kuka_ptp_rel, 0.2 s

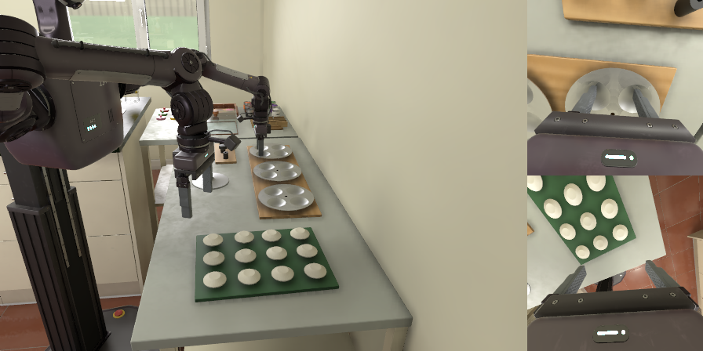R joints 126 35 -118 105 -77 26 156, 474 -159 1073, 0 0 -100, 0 -100 0, 110. L joints 97 70 -128 49 -67 22 -88, 418 663 879, 0 0 -100, -33 95 0, 67. Torso joints 755. Base. Camera 778 -845 1474, -20 88 -42, 97 23 1

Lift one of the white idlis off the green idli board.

R: PTP_REL {A1 -0.02, A2 -0.05, A3 -0.01, A4 -0.07, A5 0.00, A6 0.02, A7 -0.02}
L: PTP_REL {A1 1.56, A2 2.92, A3 0.44, A4 3.75, A5 -0.61, A6 -2.54, A7 0.16}
